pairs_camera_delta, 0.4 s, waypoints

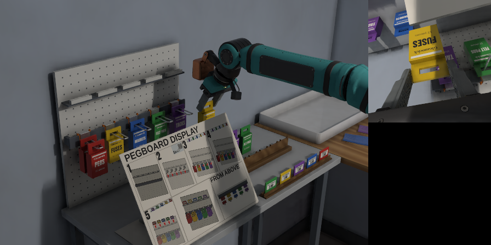R 75 -58 1607, -35 65 68, -73 27 -63, 54. Camera 1672, 0 -92 -40

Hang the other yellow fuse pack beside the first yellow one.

position x=-121 y=+13 z=-138 rotation rx=+0.0 ry=-0.4 rz=-0.3 grip=-9
